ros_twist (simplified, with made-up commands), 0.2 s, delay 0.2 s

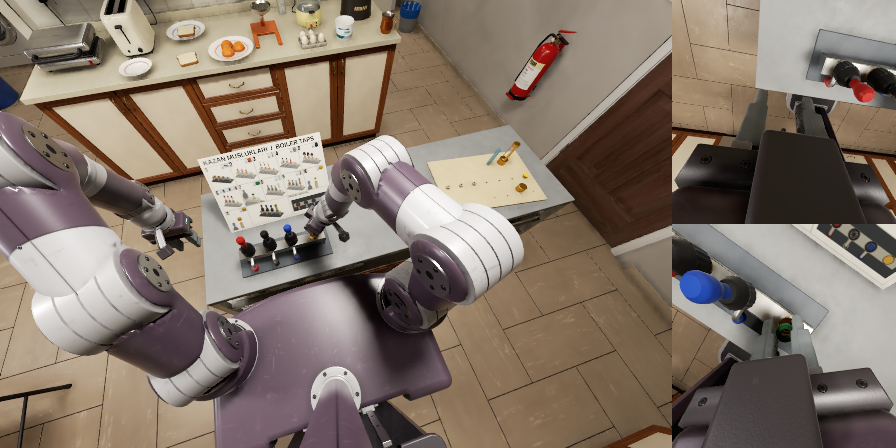R 393 -42 968, 28 28 -92, 71 -71 0, 19. L 384 309 1067, 0 0 -100, 0 -100 0, 37. Base. Camera 4 -16 1716, 45 -13 -89, -27 -96 0

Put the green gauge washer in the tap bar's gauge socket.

right_twist: {linear: {x: 0.002, y: -0.002, z: -0.022}, angular: {x: 0.00, y: 0.00, z: 0.00}}
right_gripper: {position: 0.016}
left_twist: {linear: {x: 0.000, y: 0.000, z: 0.000}, angular: {x: 0.00, y: 0.00, z: 0.00}}
left_gripper: {position: 0.037}
cmd_vel: {linear: {x: 0.000, y: 0.000}, angular: {z: 0.00}}
